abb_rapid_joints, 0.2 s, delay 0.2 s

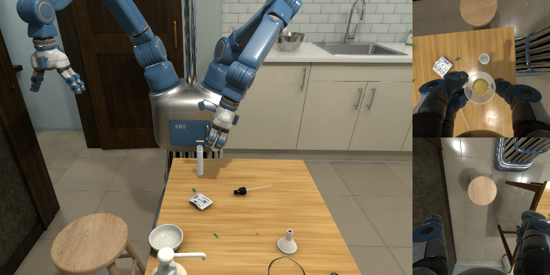R joints 3 16 -21 92 -14 66 -107, 431 -394 306, 0 0 -100, 0 100 0, 115, tips 0 -72 116, 15 70 117, -15 70 117. L joints 22 39 29 109 -30 37 23, 472 108 146, 5 -34 -94, -100 1 -6, 32, tips 0 27 116, 15 -28 118, -15 -26 117. Torso joints 148. Camera 1264 104 579, -88 -2 -48, -3 100 0
T_ROB_R: MoveAbsJ [2.7,15.8,-20.7,92.2,-14.3,65.9,-107.2], vmax, fine, tool0;
T_ROB_R: g_MoveTo 114.6;
T_ROB_R: Set_thumb [0.0,-71.6,115.8];
T_ROB_R: Set_index [15.2,70.4,117.4];
T_ROB_R: Set_middle [-15.3,70.4,117.4];
T_ROB_L: MoveAbsJ [22.3,39.0,28.7,108.9,-30.4,36.5,23.2], vmax, fine, tool0;
T_ROB_L: g_MoveTo 31.6;
T_ROB_L: Set_thumb [0.0,27.3,116.1];
T_ROB_L: Set_index [15.3,-27.7,117.5];
T_ROB_L: Set_middle [-15.1,-26.1,117.3];
Set_torso [148.1];

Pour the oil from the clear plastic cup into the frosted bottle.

T_ROB_L: MoveAbsJ [21.3,38.7,28.0,109.3,-31.0,36.3,24.1], vmax, fine, tool0;
T_ROB_L: g_MoveTo 17.1;
T_ROB_L: Set_thumb [0.0,24.6,115.0];
T_ROB_L: Set_index [14.4,-23.8,116.5];
T_ROB_L: Set_middle [-15.2,-23.8,116.4];
